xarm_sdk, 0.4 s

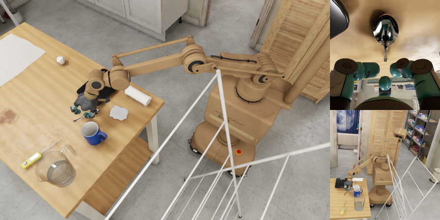R 666 -625 905, 48 -27 -84, 79 54 28, 21, tips 0 -21 109, 18 10 109, -18 10 109. Camera 936 63 1855, -45 -32 -84, -57 82 0
arm.set_servo_cartesian([666.4, -624.8, 905.0, 161.6, 28.3, 115.3])
arm.set_gripper_position(132)
arm.move_thumb(0.0, -20.9, 109.0)
arm.move_index(17.7, 10.2, 108.7)
arm.move_middle(-18.0, 10.4, 108.9)

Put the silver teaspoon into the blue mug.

arm.set_servo_cartesian([679.4, -631.0, 882.2, 162.0, 28.3, 115.5])
arm.set_gripper_position(122)
arm.move_thumb(0.0, -19.7, 108.8)
arm.move_index(17.0, 10.3, 109.5)
arm.move_middle(-17.4, 10.4, 109.7)
